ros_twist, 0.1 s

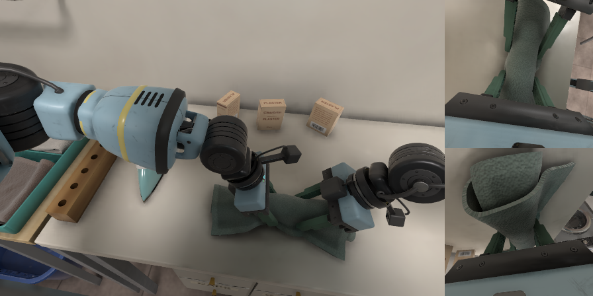R 426 -126 850, 1 57 -82, -100 0 -1, 54. L 425 -61 850, 0 -49 -87, -100 0 0, 54. Base. Head 9 49. Camera 201 12 1281, 65 10 -75, 15 -99 0

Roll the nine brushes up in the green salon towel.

right_twist: {linear: {x: -0.007, y: -0.002, z: 0.008}, angular: {x: 0.00, y: 0.00, z: 0.00}}
right_gripper: {position: 0.054}
left_twist: {linear: {x: 0.000, y: 0.000, z: 0.000}, angular: {x: 0.00, y: 0.00, z: 0.00}}
left_gripper: {position: 0.054}
cmd_vel: {linear: {x: 0.000, y: 0.000}, angular: {z: 0.00}}
head: {pan: 0.00, tilt: 0.00}
